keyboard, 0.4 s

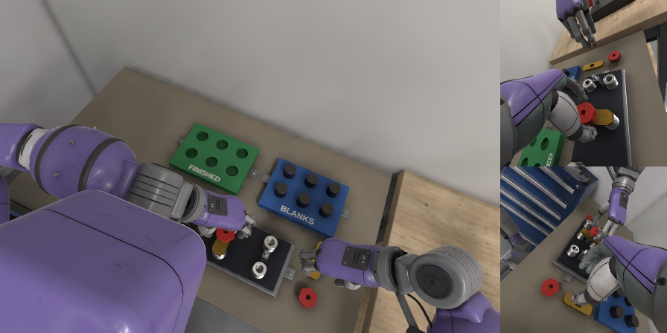R 181 587 94, 0 100 0, -91 0 41, 45, tips 15 17 125, 23 77 125, 6 77 125, -10 40 66. L -11 611 181, -1 100 1, -100 -1 -10, 52, tips 15 -13 124, 23 -79 125, 6 -80 126, -10 -40 66. Camera 709, 6 87 48, 100 -7 0

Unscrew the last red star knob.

L> f1 e44
